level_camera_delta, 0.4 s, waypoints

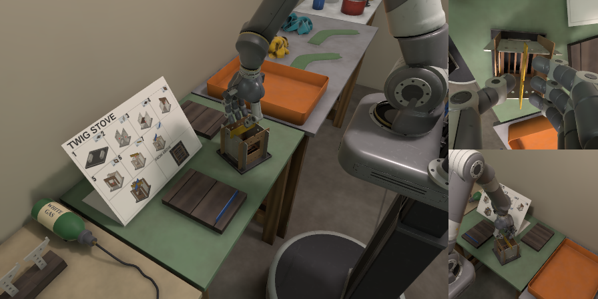R 59 626 828, -7 99 8, -64 -11 76, 20, tips 0 -23 176, 30 20 178, 0 21 178, -30 21 178. Base. Camera 810, 0 68 73, 100 1 0

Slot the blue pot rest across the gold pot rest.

R481492421498489498501t500499500i500501500m500500500r500500500 B500500500
